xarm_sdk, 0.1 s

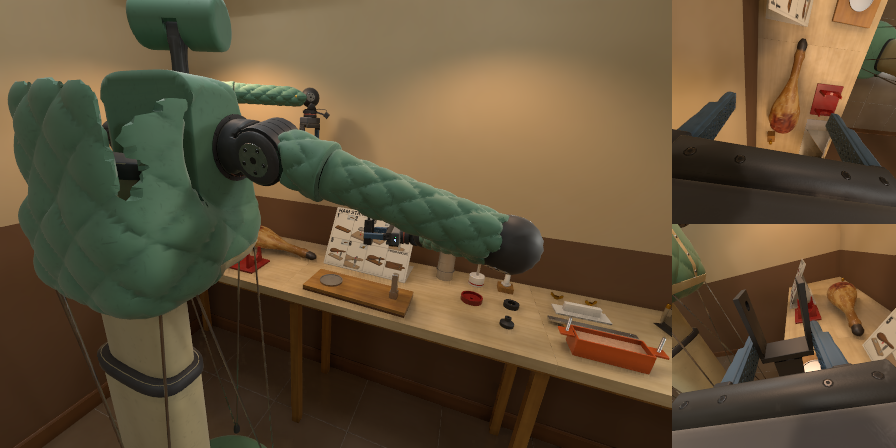R 545 -350 295, -12 99 -8, 99 12 0, 58. L 846 85 586, 0 0 -100, -100 6 0, 110. Base. Camera -505 -693 695, 86 40 -32, 43 -90 3
right.set_servo_cartesian([545.3, -350.2, 294.8, 176.5, -85.5, 100.5])
right.set_gripper_position(447)
left.set_servo_cartesian([845.6, 84.9, 585.9, -180.0, 0.0, -93.7])
left.set_gripper_position(850)
base.move(0.0, 0.0, 0.0)

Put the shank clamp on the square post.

right.set_servo_cartesian([545.8, -350.7, 294.8, 176.5, -85.7, 100.6])
right.set_gripper_position(324)
left.set_servo_cartesian([845.6, 84.1, 585.8, -180.0, -0.1, -93.7])
base.move(-10.8, -24.7, -4.4)
